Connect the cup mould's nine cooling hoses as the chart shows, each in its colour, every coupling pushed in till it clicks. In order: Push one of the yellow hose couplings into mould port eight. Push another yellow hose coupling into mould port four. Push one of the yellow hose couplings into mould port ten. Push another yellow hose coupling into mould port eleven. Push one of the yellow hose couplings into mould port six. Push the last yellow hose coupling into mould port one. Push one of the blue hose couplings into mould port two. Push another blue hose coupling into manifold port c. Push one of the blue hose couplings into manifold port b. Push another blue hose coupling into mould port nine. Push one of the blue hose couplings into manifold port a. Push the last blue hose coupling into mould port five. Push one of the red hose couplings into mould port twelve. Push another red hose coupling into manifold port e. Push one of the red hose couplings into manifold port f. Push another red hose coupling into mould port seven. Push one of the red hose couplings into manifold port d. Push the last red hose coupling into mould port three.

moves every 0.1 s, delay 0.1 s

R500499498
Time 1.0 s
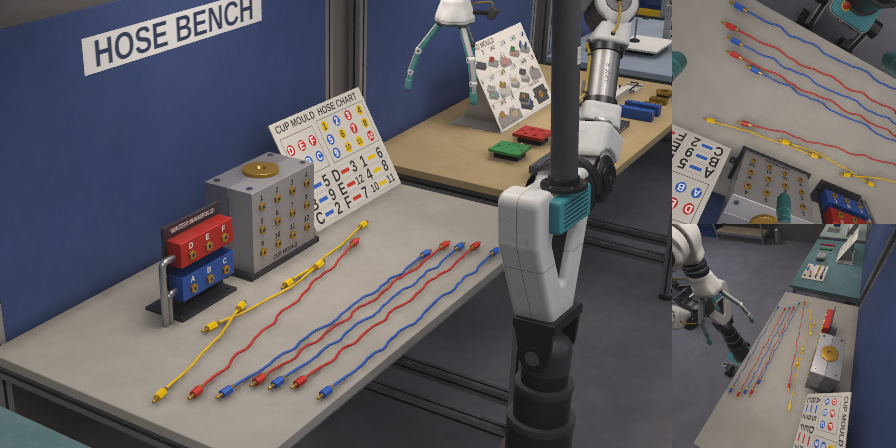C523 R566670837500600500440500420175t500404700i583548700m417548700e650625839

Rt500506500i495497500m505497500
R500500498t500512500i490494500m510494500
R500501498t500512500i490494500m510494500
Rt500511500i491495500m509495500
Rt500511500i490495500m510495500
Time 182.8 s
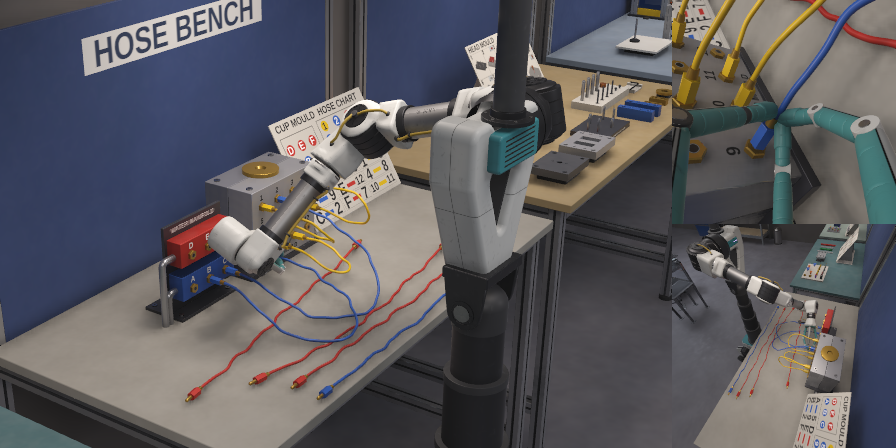C523 R468771828530554579467583455001t500488698i499501697m493502696e518677788

Rm547474468
hold
R491496506
R494496503e504503504
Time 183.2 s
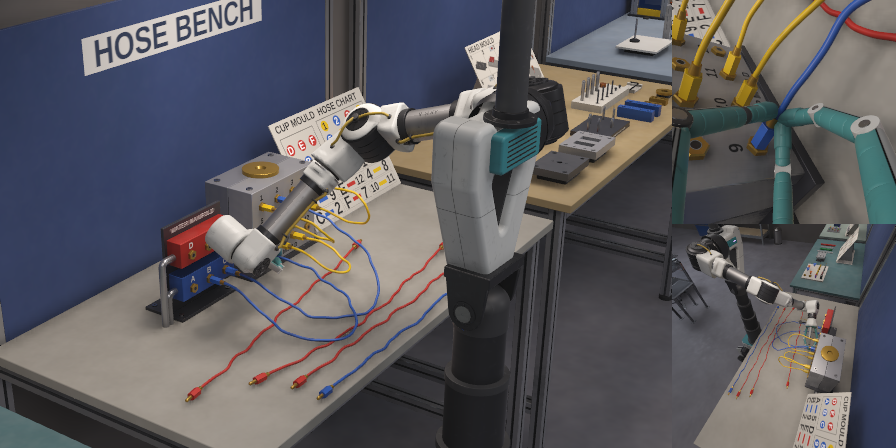C523 R467771829530554579467583455001t500488698i499501697m494502696e518679787

R497497501
R499497499
R499497498
hold
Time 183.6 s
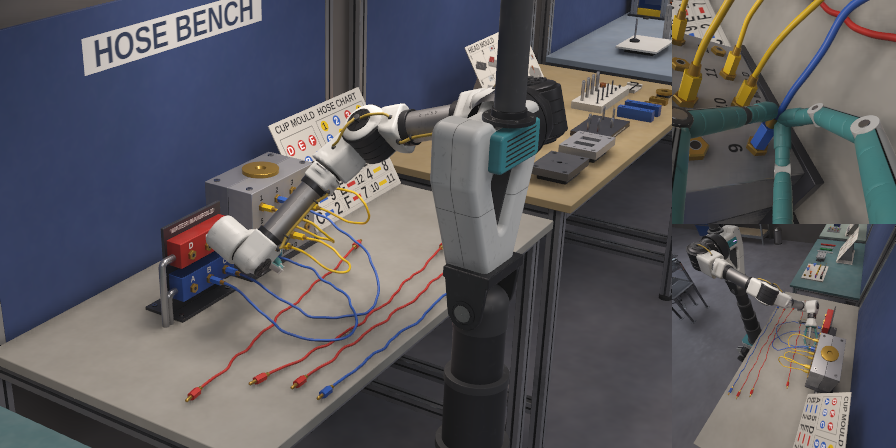C523 R467771829529554579467583455001t500488698i499501697m494502696e519680788

R498497499
hold
hold
R499490489t500536482i458475469m542478473
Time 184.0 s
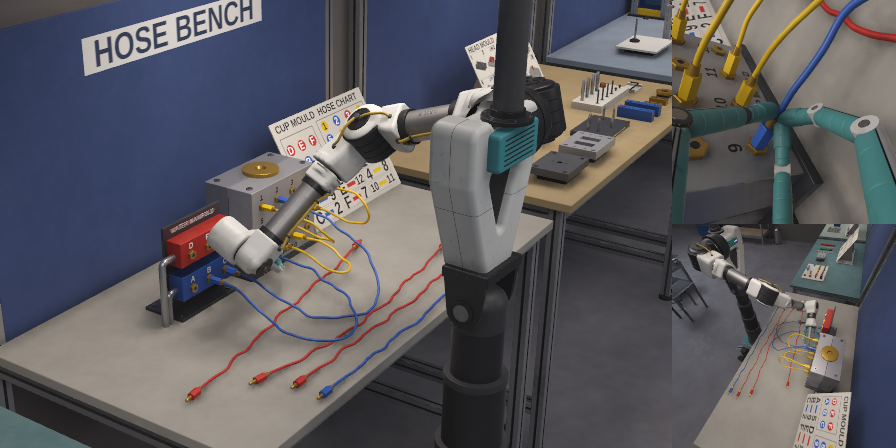C523 R467771829529554579467583455001t500488698i499500697m493502696e520680789

R501483477t500514493i485490489m518492491
R508474460497500501500t500486501i520510501m487509502
R518469445492499501500t500476502i533518502m476515503
R532469437486498501500t500474503i534519503m476515503e517472531
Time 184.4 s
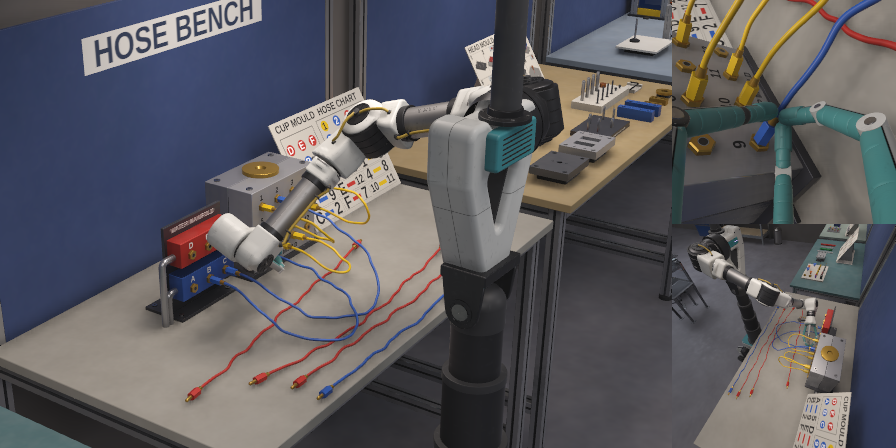C523 R468768823528555578467582454014t500482697i507504697m489506697e520678790

R544476446481497500500t500488501i517510502
R551485454477495498500t500498500i504502500m496502500
R556490459475493496500t500501500
R557493461475491495500
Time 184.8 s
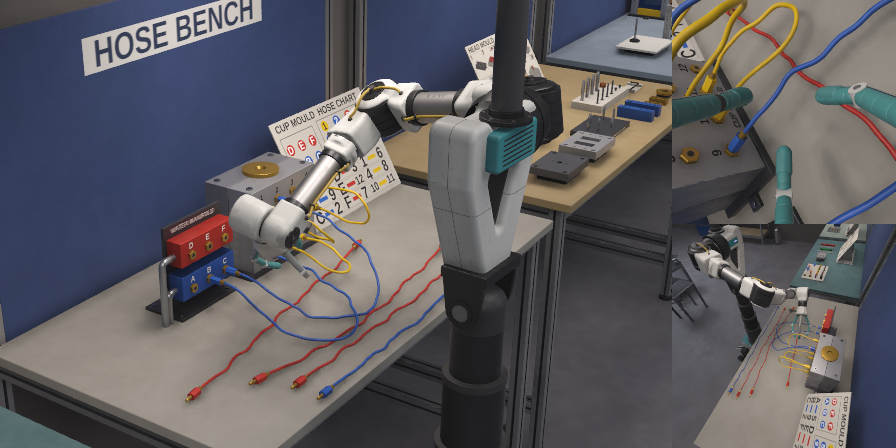C523 R479762806525569568469572438061t500463700i532519699m469518699e527670801

R557494463476489494500i499500500e545488536
R556496464476488493500e544489532
R554496465477486493500
R553497465478485493500
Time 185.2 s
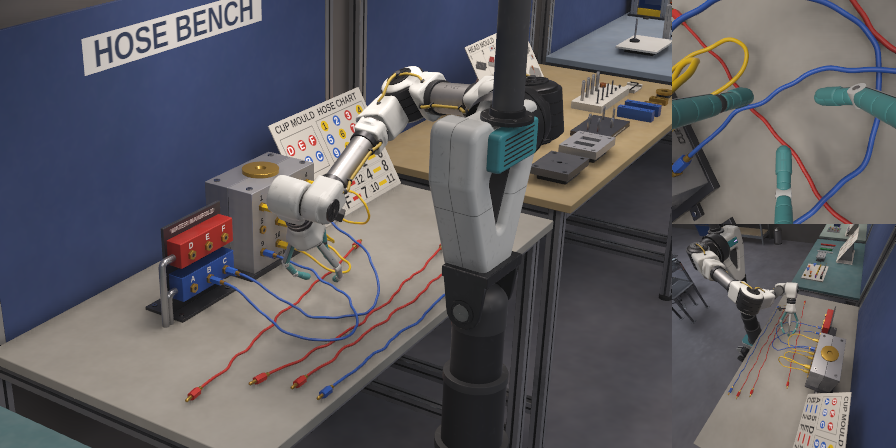C523 R498762793522584549483553417060t500463700i531518699m468518699e544665815

R551497465479483494500
R547497465480482494500
R541497464481481495500
R533498462481481496500
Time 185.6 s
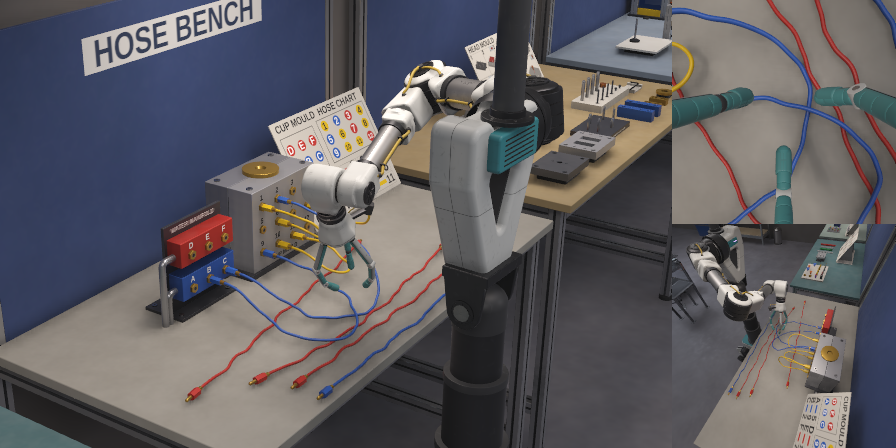C523 R511762783519591536500537407060t500463700i531518699m468518699e553664820

R524499459482480497500
R513499456482480498500
R503499453483479499500e499500499
R493500450483478500500
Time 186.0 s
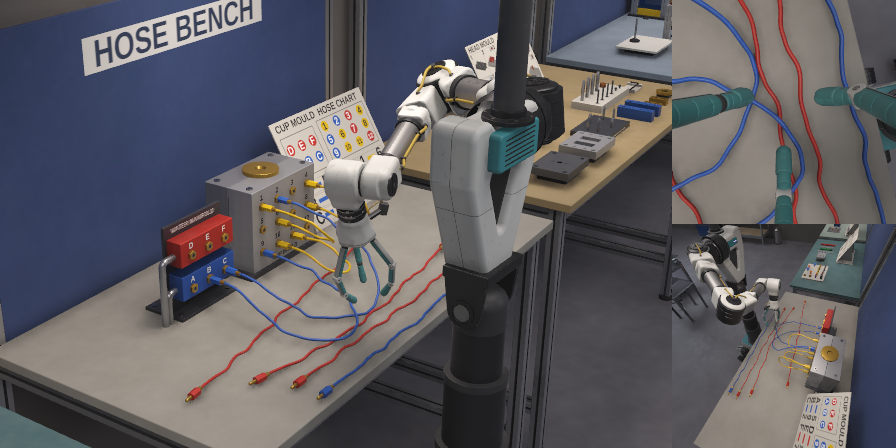C523 R518762770516596522521519404060t500463700i531518699m468518699e560665822

R487500447484478501500
R482500445484478502500
R481500444484478502500
R480501443484478503500
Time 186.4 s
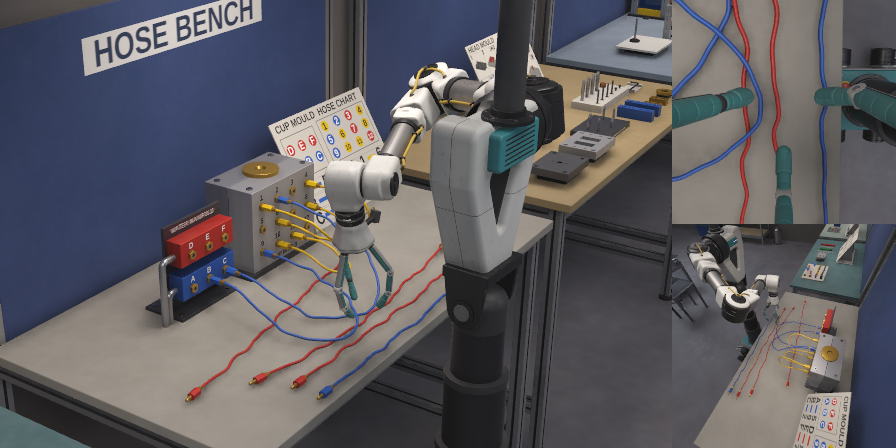C523 R514762754512599509542503409060t500463700i531518699m468518699e555666820

R480501442484478504500
R480501441485478506500
R479501441485478507500
R479502441485478508500
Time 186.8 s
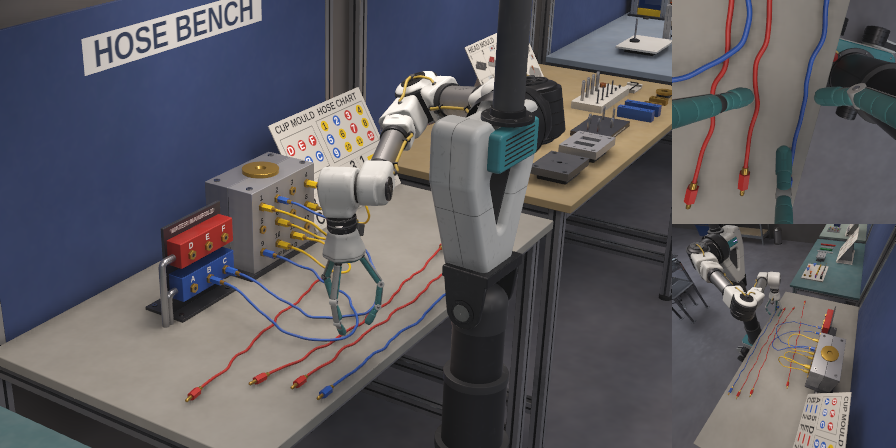C523 R506763734506600494565491424060t500463700i531518699m468518699e546671815

R479503441485479508500
R482505444485480509500
R485507449487481509500
R490510461489484508500
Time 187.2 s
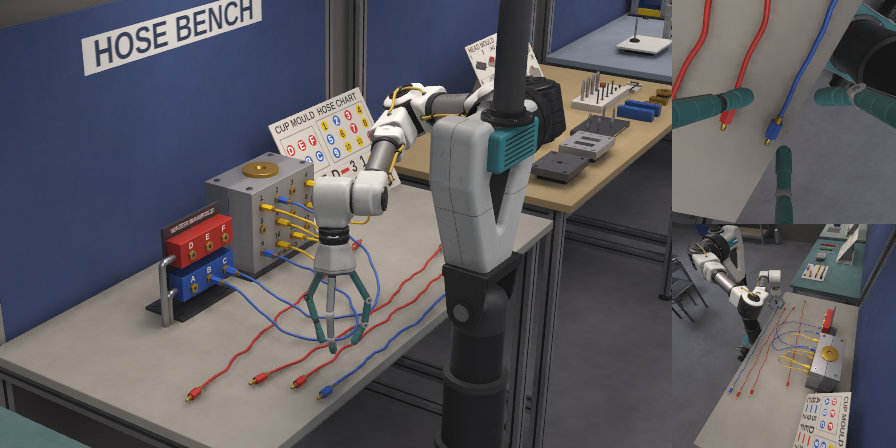C523 R500764716501598480580487442060t500463700i531518699m468518699e541676810

R495512472491488506500
R498510484494493504500
R500506491
hold
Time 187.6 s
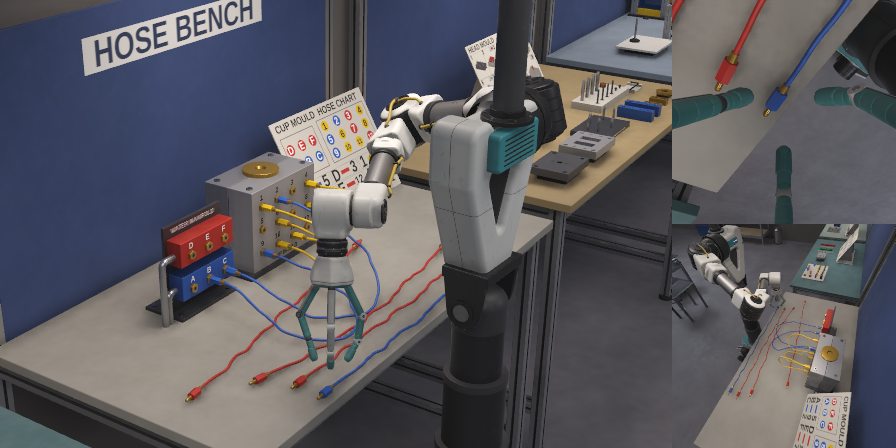C523 R499767709499596472586487451060t500463700i531518699m468518699e541680808

hold
hold
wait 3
R501507498500499500500t500506500i496497500m505498500
R502514497t500512500i491494500m509495500
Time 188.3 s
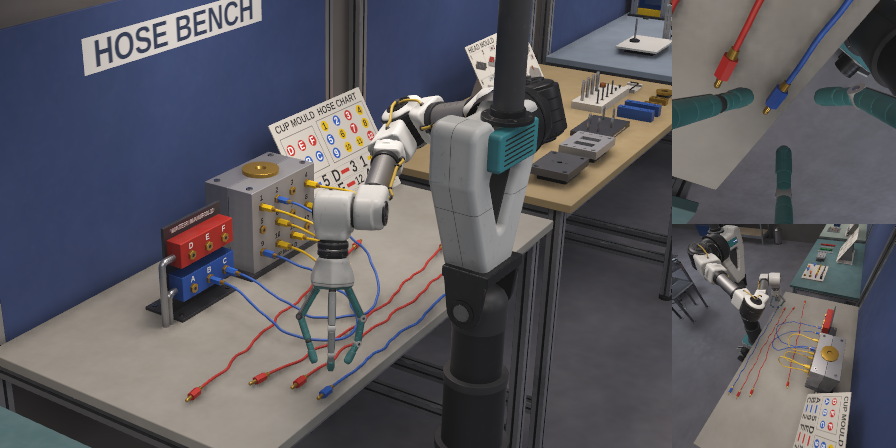C523 R499768708498596472587487452060t500464700i531518699m469518699e541681808

R504524496t500512500i490494500m510494500
R504530496501499500500t500505499i494497499m505497499
R503530496t500519494i477487492m523487492
R502526497t500502500i498499500m502499500
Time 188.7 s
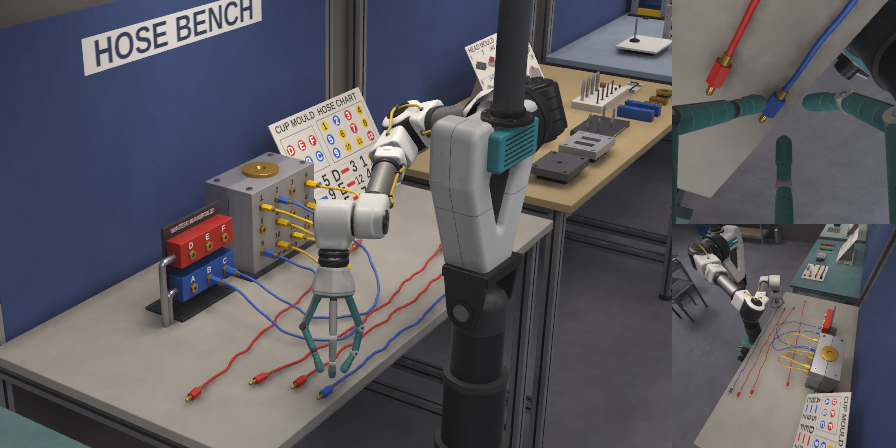C523 R500775708499596472587487453034t500477699i520512698m479512698e542685807

R501520498t500513496i485491495m515491495
R501515498t500491503i510506504m490506504
hold
R500504499500500500500m488506504
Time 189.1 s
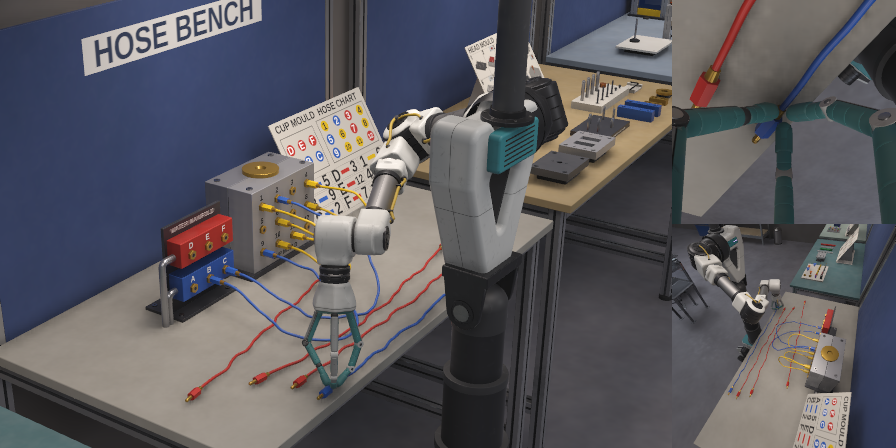C523 R500781707499596472587487453010t500487696i509505696m491506695e542688806

Rm496502501
Rt500496501i504502501m499500500
hold
Ri505503502m501500500
Rt500499501i501500501m502499500
R500502499t500503501i498499501m504498500
R500503499
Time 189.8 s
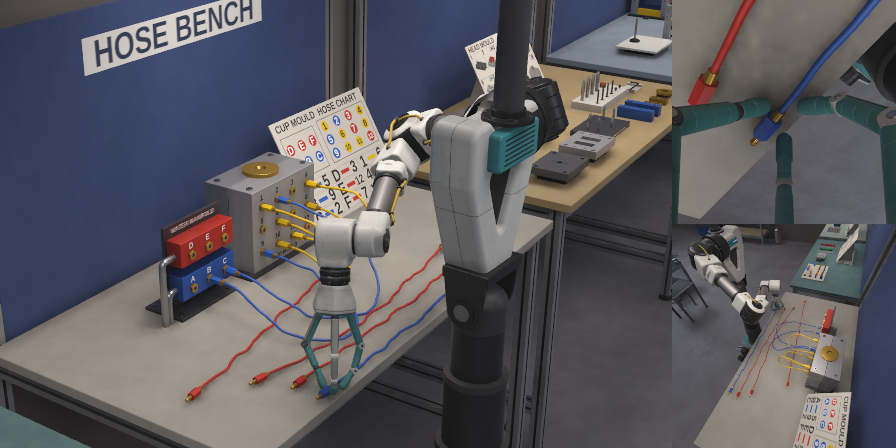C523 R500781707499596472587488453028t500480699i517510699m481511699e542688805

Rt500504501i497498501m504498501
R501504498t500504500i497497500m503498500
R502504498t500504500m504497500
Rt500505500i497497500m505497499
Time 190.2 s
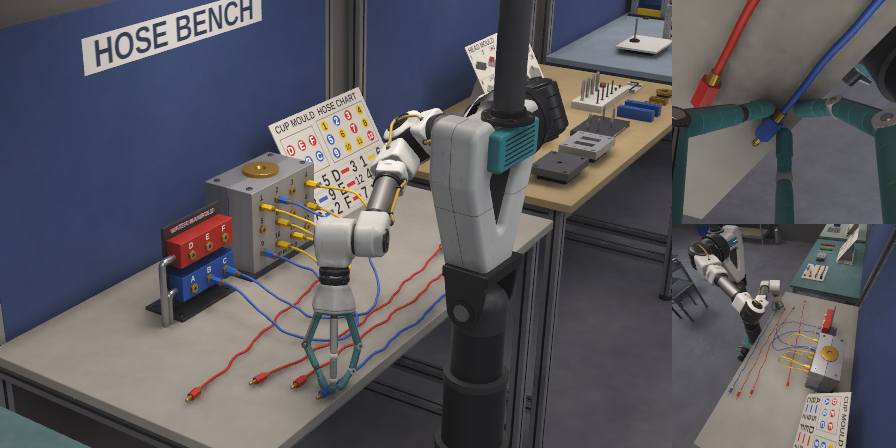C523 R499781708498596472587488453018t500485699i512508699m486509700e542689805

Rt500499501m500499500
Ri498498501
Ri497498501
Ri497498500
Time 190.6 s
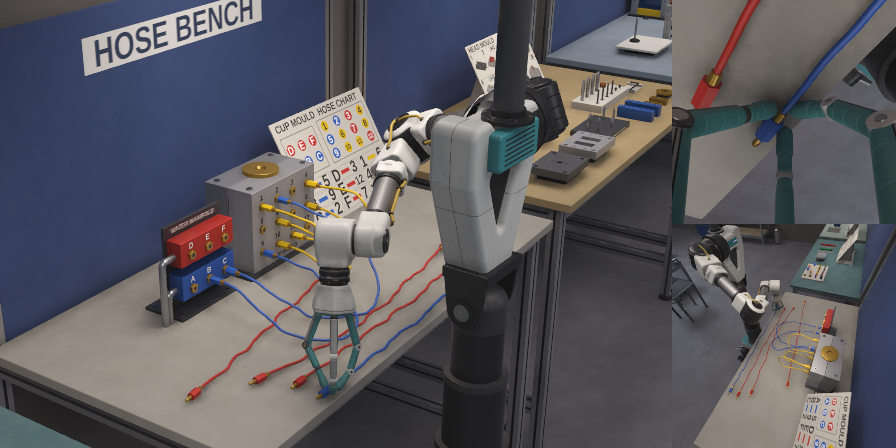C523 R499781708498596472587488453015t500486699i510506699m486508700e542689805

Rt500499500i496497500
Ri496497500
Ri496497500
R501501499t500499501i496497500
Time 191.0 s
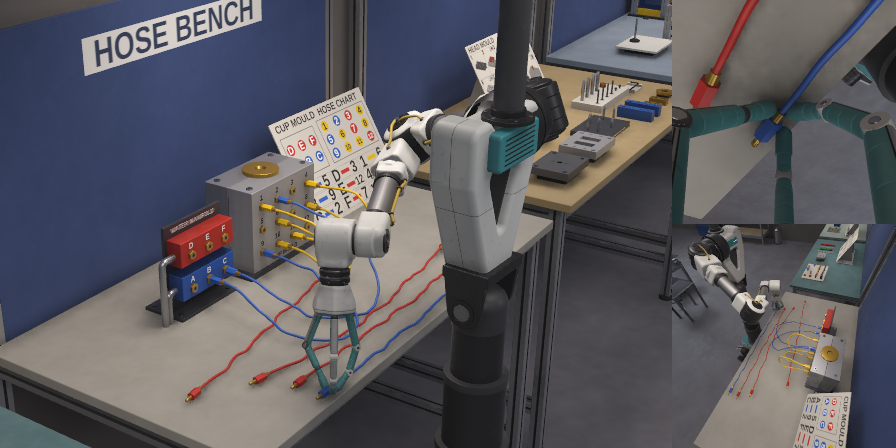C523 R499781707498596472587488453013t500485699i507505700m486508700e542689805

R501490499t500498501i496496500
R499477501500502499500t500505499i491494496m510495497
R492467509501508499500t500524490i471482482m531482485e499478510
R483464519503515499500t500534485i462477475m539478478
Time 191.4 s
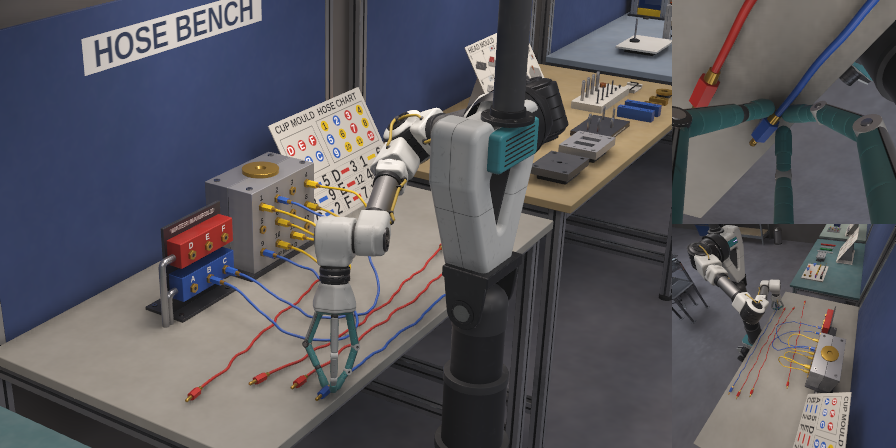C523 R499778708499596472587487452005t500486699i501502699m491505698e542686807

R478472526504520499500t500527489i469481481m530483484
R473480531504524499500t500530487i464479477m533481481
R473488532504525499500
R471491533504526500500
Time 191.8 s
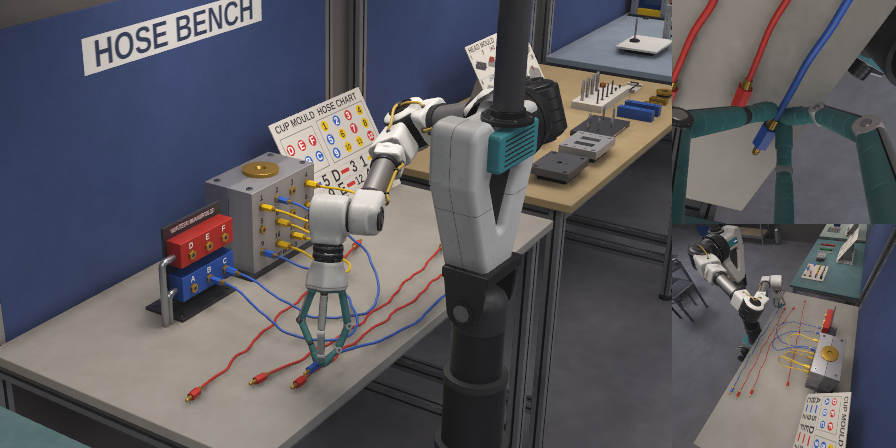C523 R493770716494597476575489435001t500488698i501501698m494503697e543681810

R471492533503526500500
R471493534503526501500
R472493533502526501500
R472493533502526502500
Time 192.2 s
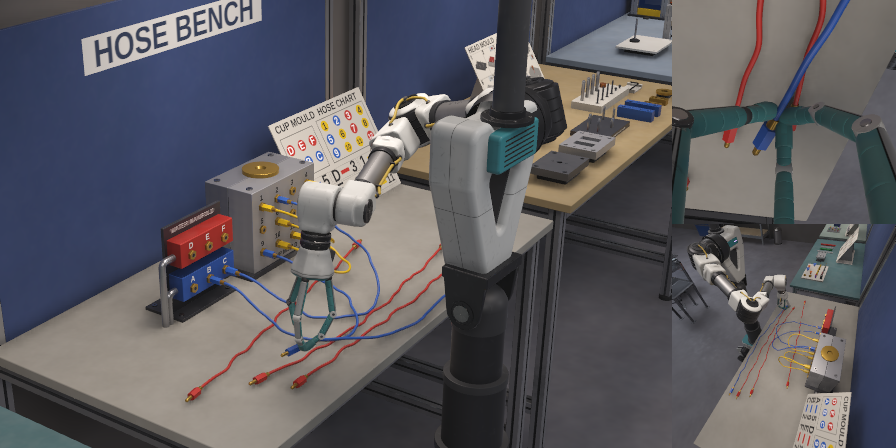C523 R483768727489598481555491417000t500488698i501501698m494503697e546680812

R472493533502527502500i464479477
R471493533502527502500
R471493533501526502500
R471493533501526503500
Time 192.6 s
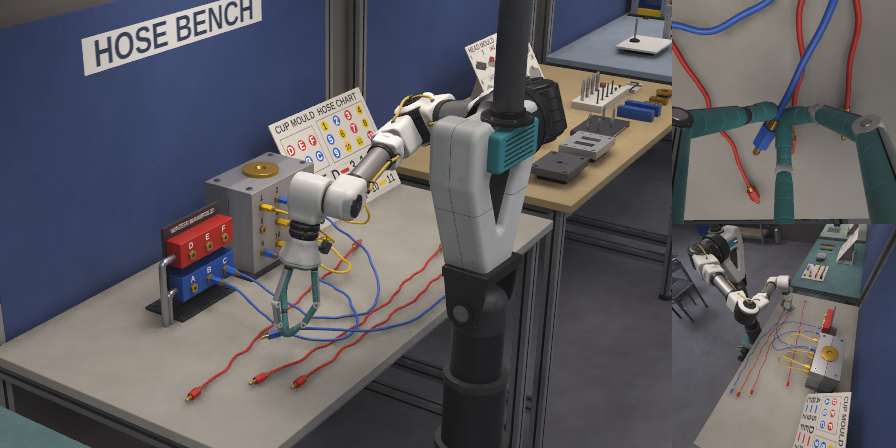C523 R475766737483598487530493405000t500488698i501501698m494503697e548680813

R472493533500526503500
R472493533500526504500
R472493532499526504500e505500502
R472494532499526504500
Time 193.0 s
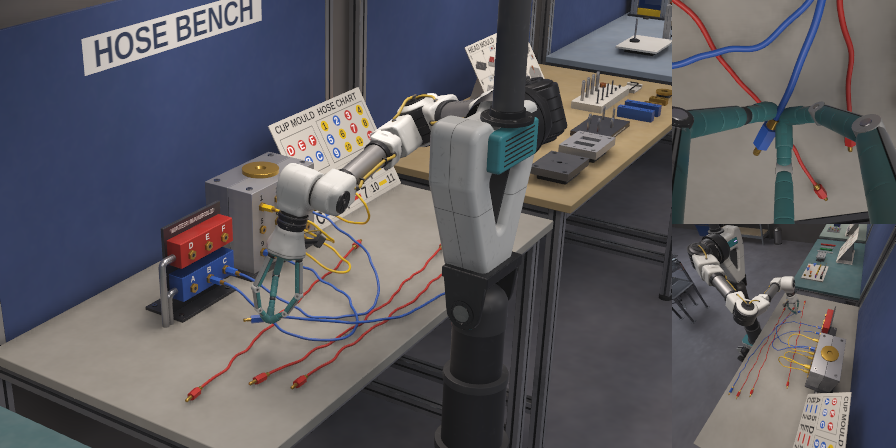C523 R465764748477597492504493400000t500488698i501501698m495503697e550681814

R472494531499526505500
R472495531499526505500
R471497530498526505500
R470499530498526504500
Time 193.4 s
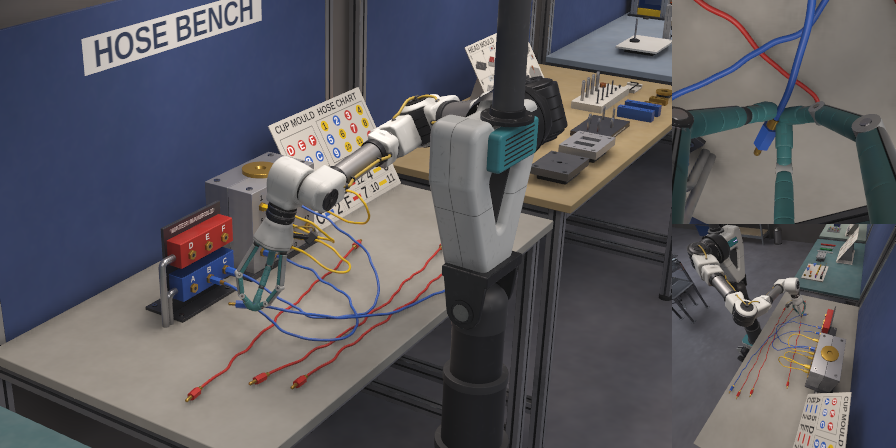C523 R457763758471596498477491403000t500488698i501501698m495503697e550682813

R469503527499525503500
R469506524499523503500
R473508519500519502500
R479507514500515502500
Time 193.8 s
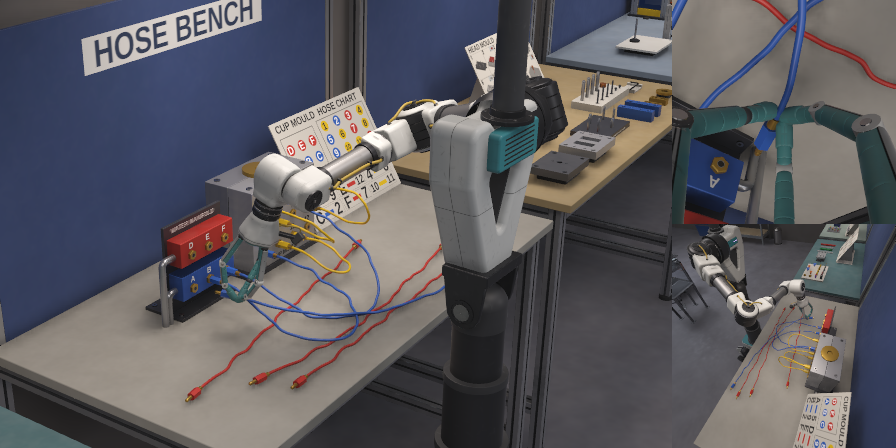C523 R448764766469595503456489411000t500488698i501501698m495503697e548684811

R487505508501510501500
hold
R497500500
hold
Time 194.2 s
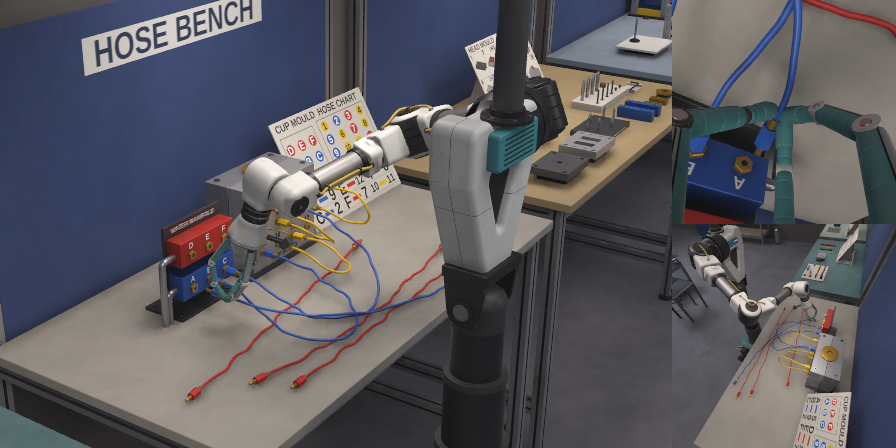C523 R443766771468595508445488417000t500488698i501501698m495503697e545686809

R500499499500500500500
hold
hold
R493500501498506496500
R485500504496510493500
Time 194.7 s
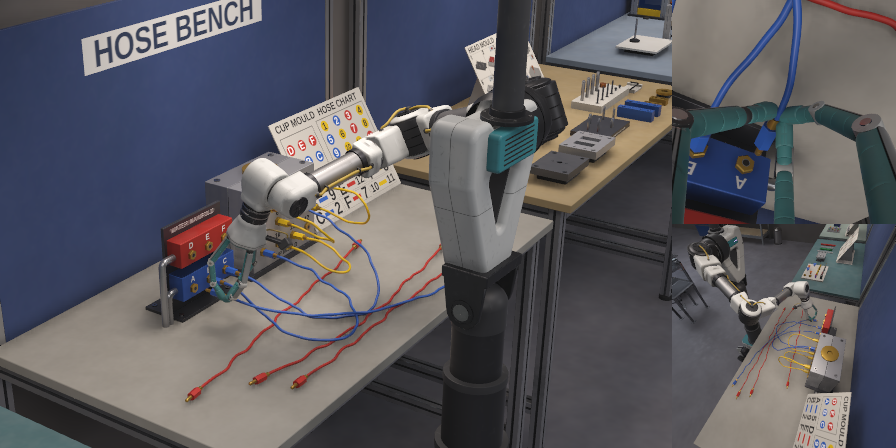C523 R443766771468595508445488418000t500488698i501501698m495503697e545686808

R481500506495510493500
R482499506497507496500e482494491
R486499506
R488498507
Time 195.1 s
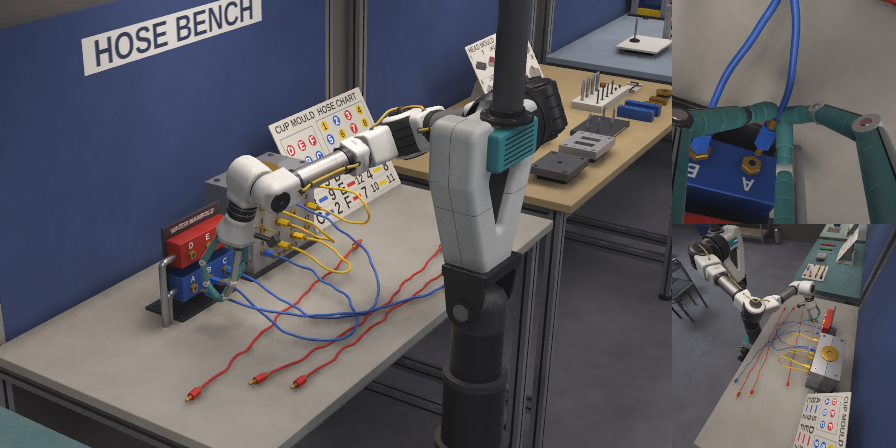C523 R438767773475597506437488424000t500488698i501500698m495503697e539685805

R489499507
R488499507
R488498507
R488498508
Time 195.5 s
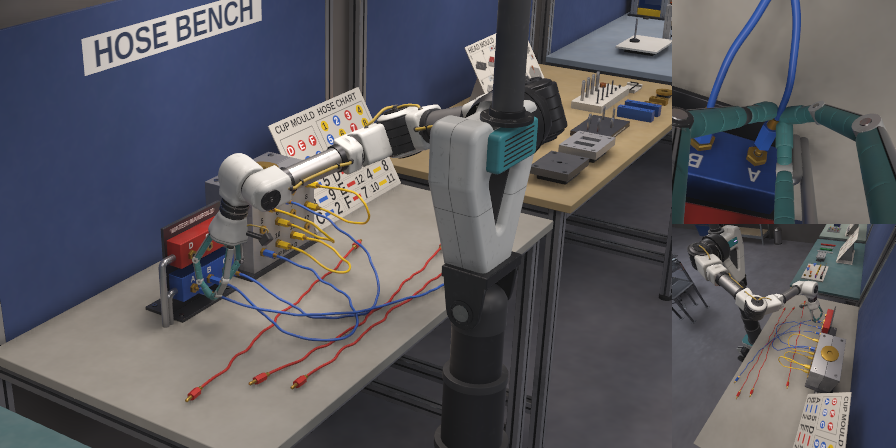C523 R435767775475597506436488424000t500488698i501500698m495503697e537684804

R487497510t500534484i459477472m536478477
R486497511t500538481i455474467m541476472
R486497511t500542478i450472462m545473468
R486495512
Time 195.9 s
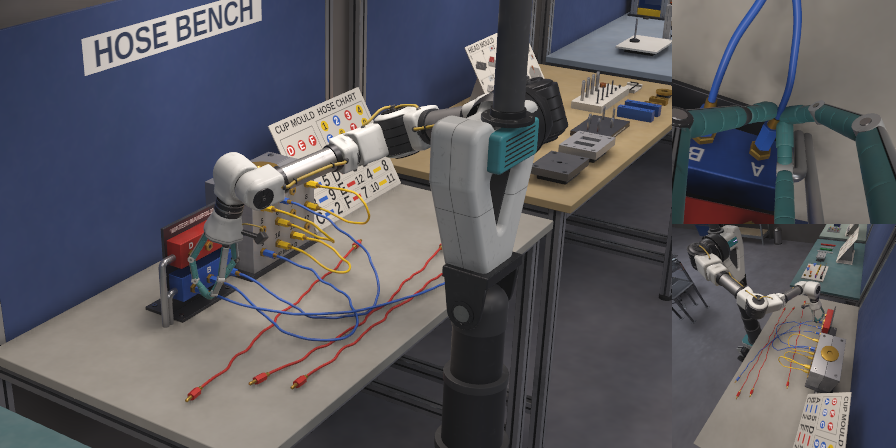C523 R432767777476597506436489424000t500488698i502500698m497503696e535684803

R488497510
R490496509i450472462
R492496507
R495496504
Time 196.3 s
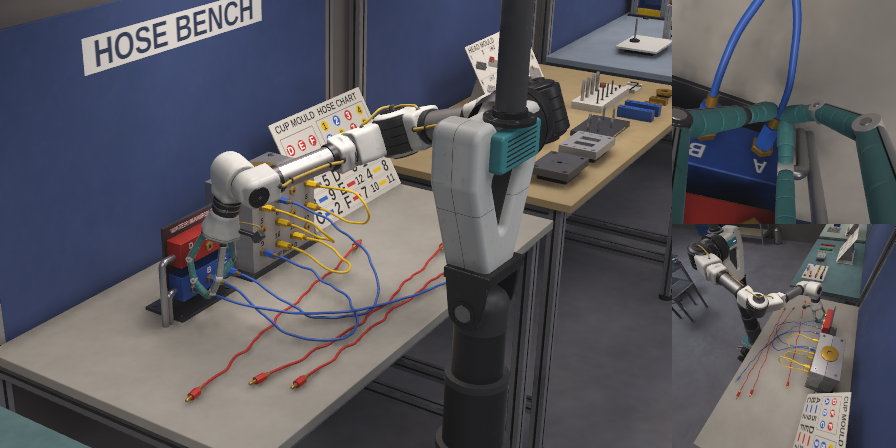C523 R432767777476597505436489424000t500488698i502500698m498503696e534684802

R498496502
R500497500
R500497499
hold
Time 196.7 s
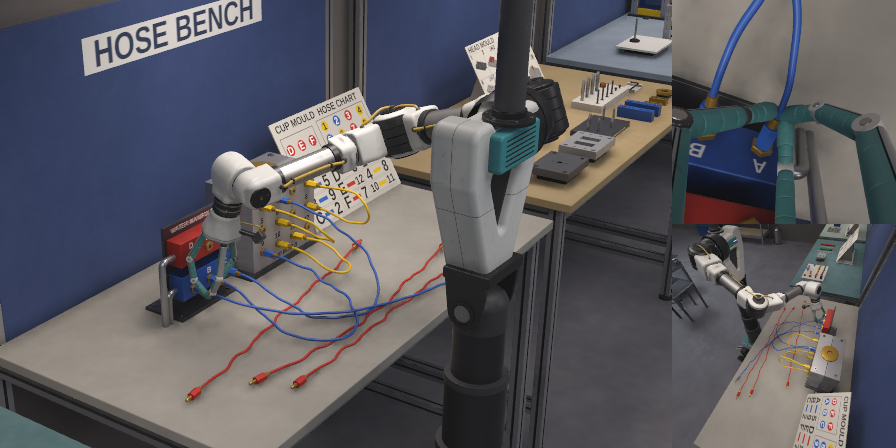C523 R432767777476597506436488424000t500488698i502500698m497503696e535684803

hold
hold
hold
R505487497500500500500t500541479i451473463m542474470
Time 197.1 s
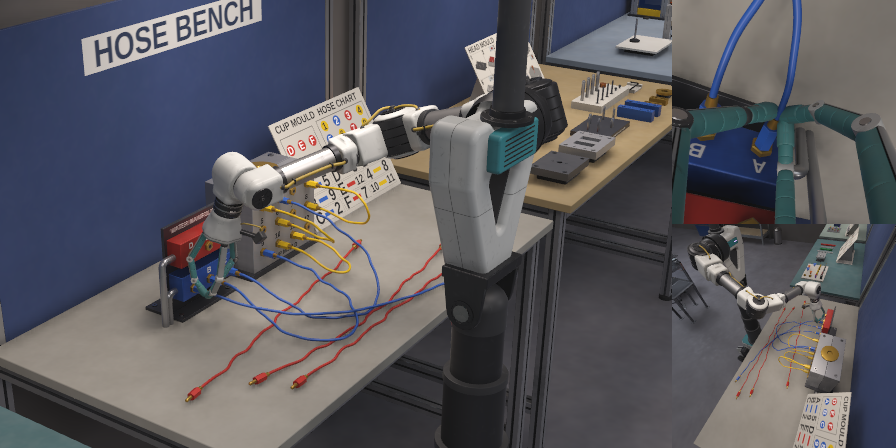C523 R432767777475597506436488424000t500488698i502500698m497503696e535684803

R513477493t500527487i467482477m528482482
R529466491500503500500t500499498i501502496m497500498e519486520
R546460491500507499500t500478502i527516502m472514504
R564459493499511498500t500474502i532518502m470514505
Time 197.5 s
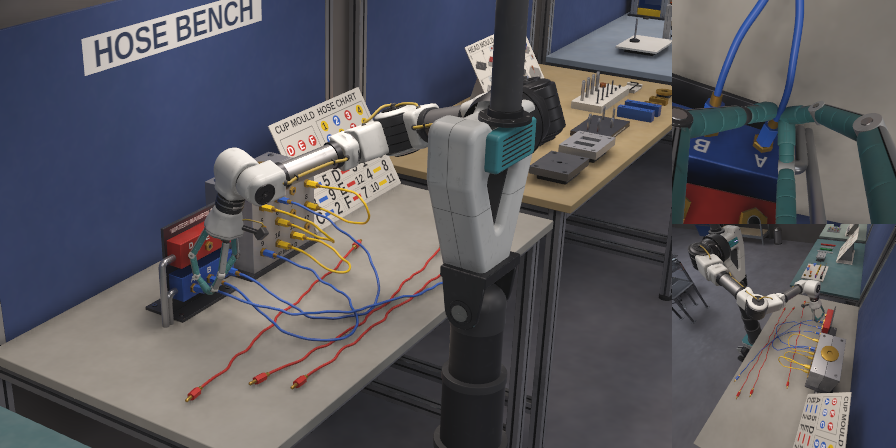C523 R435762776476597506435488425001t500488696i503500696m496505695e540681807

R572467500499515498500t500480502
R573479506498517497500t500495500i509505500
R573484509498519497500i501501500m498501500
R575484509498519497500
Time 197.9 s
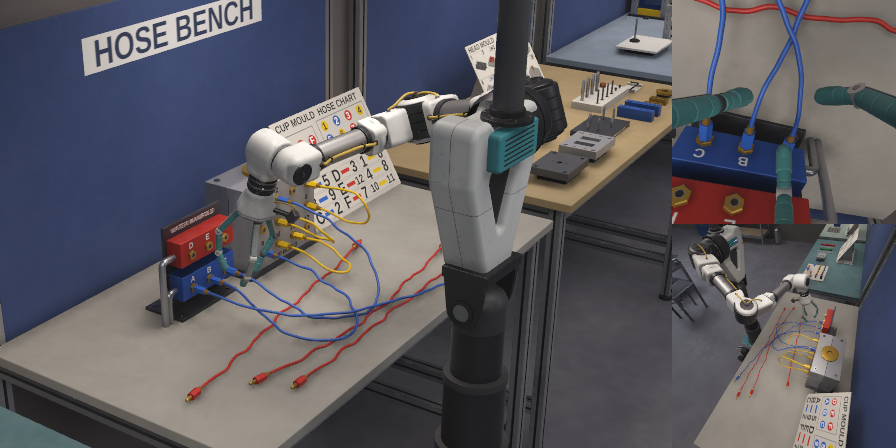C523 R456752776477597509424488436061t500463699i532518699m469518700e554679816

R576485509499519497500e554493522
R575485511499519497500
R574486513499520497500
R573487517499520497500
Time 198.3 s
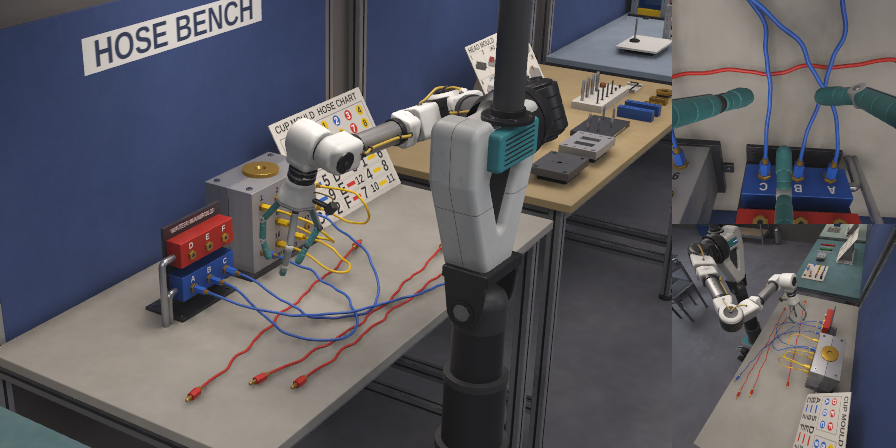C523 R476748779481598511414489450061t500463699i532518699m468518700e566678821

R572489522499520497500
R569491529500520496500
R566493535500520496500
R562495542500520496500
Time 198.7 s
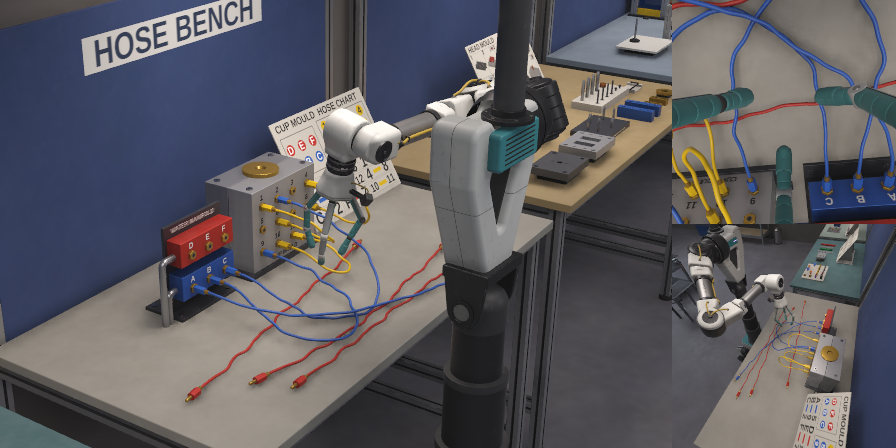C523 R498745786486598513405490469061t500463699i532518699m468518700e585675826

R559497546500520497500
R557498549500520497500
R556499550500520497500
R556500550501520497500
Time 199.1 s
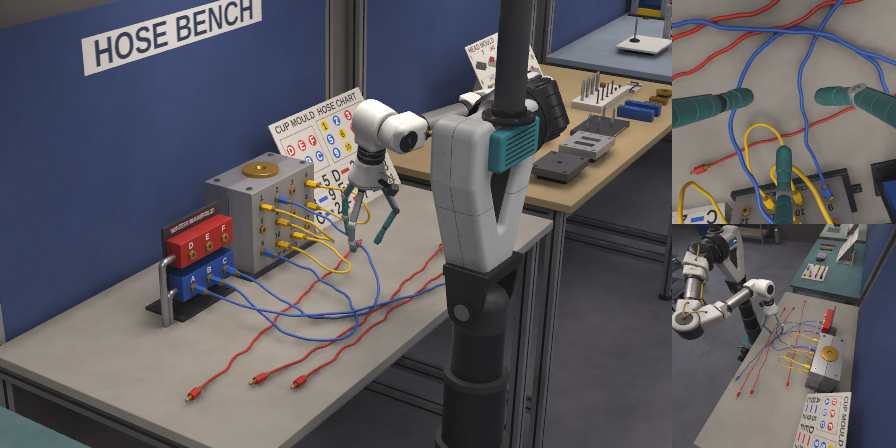C523 R519744802492599515401494492061t500463699i532518699m468518700e611668826

R556502549501520497500
R558505547502520498500
R559510544503520498500
R561516540503520499500
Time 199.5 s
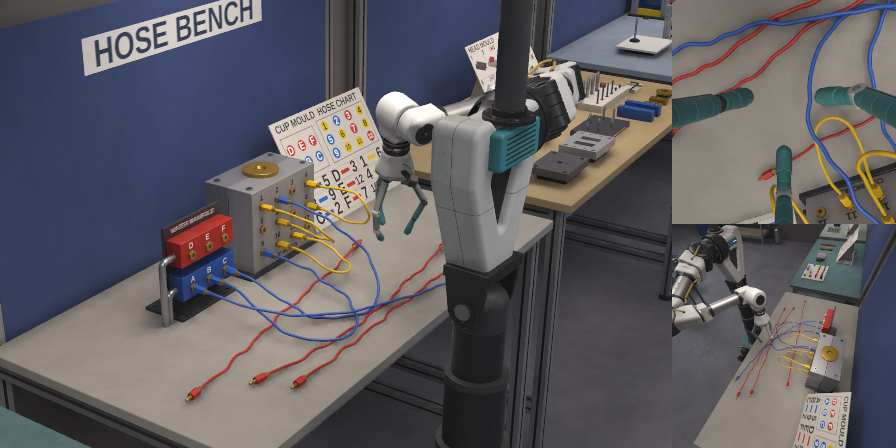C523 R536745817498599517401496513061t500464699i532518699m468518700e629662821

R562522536504520500500
R563526533504520501500
R563529531505520502500
R563531529505520502500
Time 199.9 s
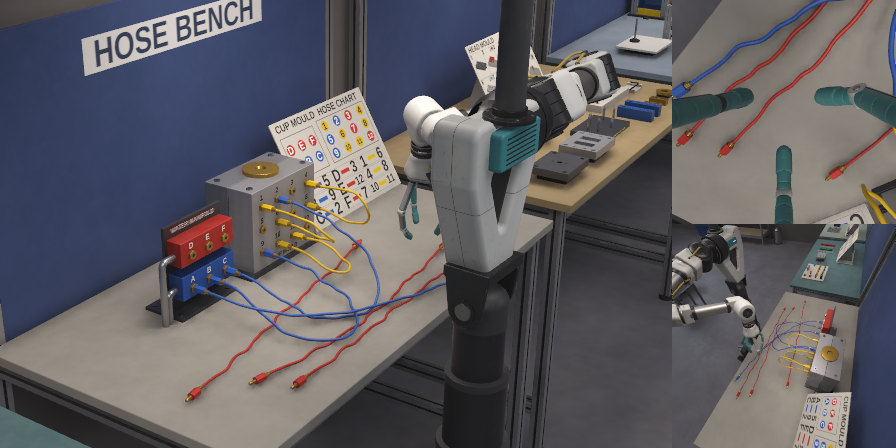C523 R555752829502598520406495533061t500464699i532518699m468518700e643655815

R562532527505519502500
R560531526505519502500
R556529524505517502500e524485483
R547524520504514502500
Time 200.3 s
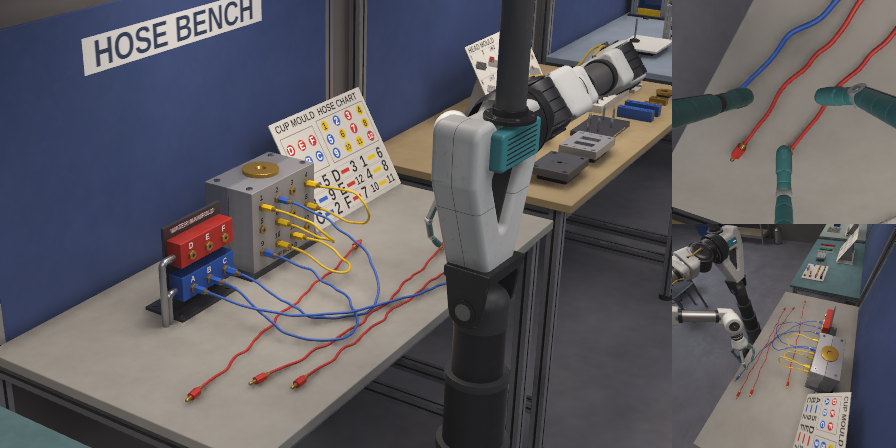C523 R574762838505597524414492551061t500464699i532518699m468518700e651648809

R536518515503511502500
R523510509
hold
hold
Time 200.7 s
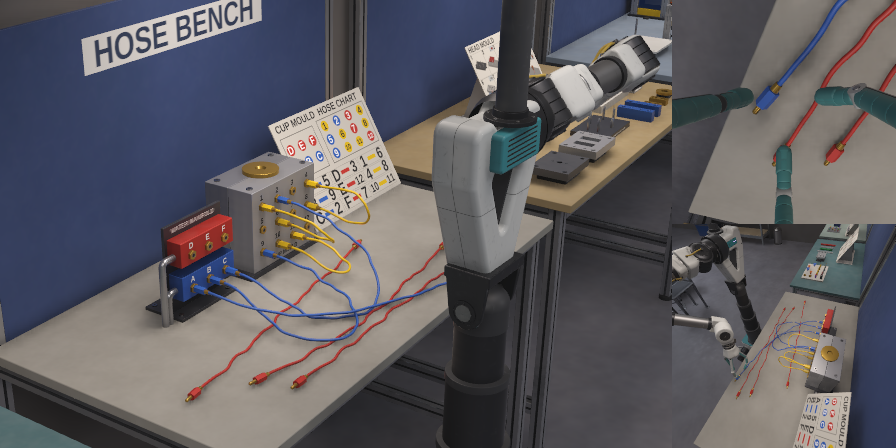C523 R584768843506596526421489560061t500464699i532518699m468518700e654647807

R501500499501501500500
hold
hold
R500499498
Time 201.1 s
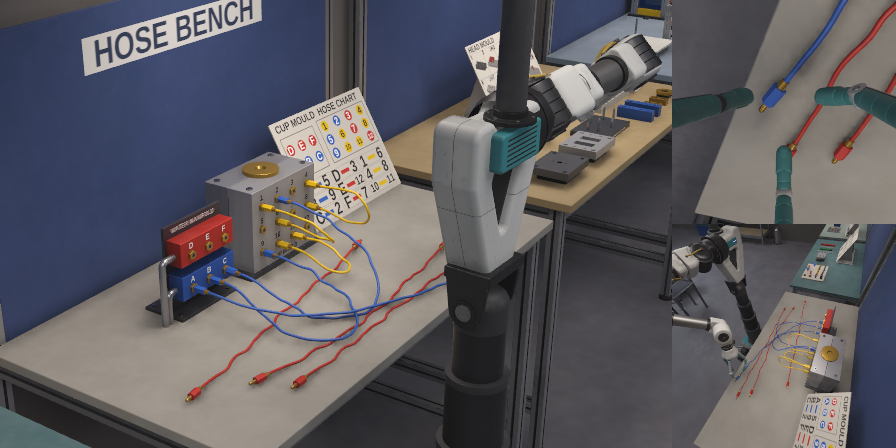C523 R586768843506596527422488561061t500464699i532518699m468518700e655646806

R500501498t500502500i498499500m503498499
R499510498500502500500t500508500i493496500m508495499
R498521498500503500500t500512500i490494500m511494500
R497529499501504500500t500511500i490494500m509495500
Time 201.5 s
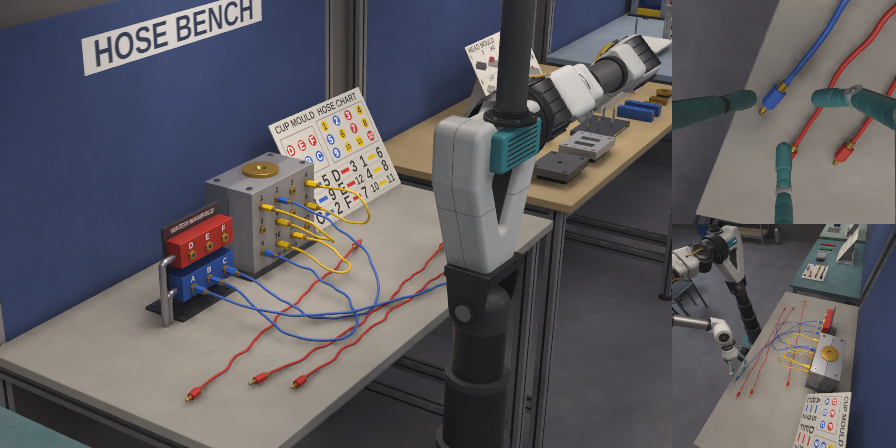C523 R586770843506596527422488562049t500469699i527516699m474515699e654647807

R497532500t500511497i486492496m513492496
R498528499t500501500i499500500m501499500
R500522498t500506499i493496498m507496498
R500513498500501500500t500518495i479488492m521488492
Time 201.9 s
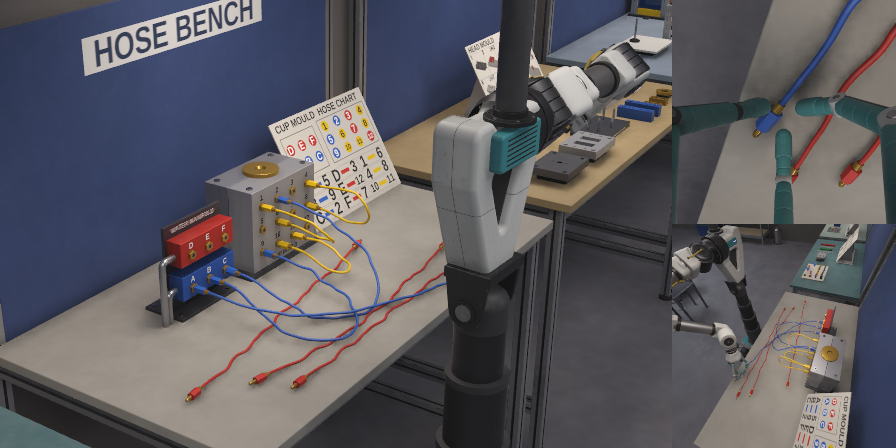C523 R585779843507596527424488564027t500479698i517510698m483509698e650652810

Rt500498501i503501501m497502501
Rt500490503i511506504m489506504
Rt500488503i515509505m484507505
R501500499i506503502m495503502
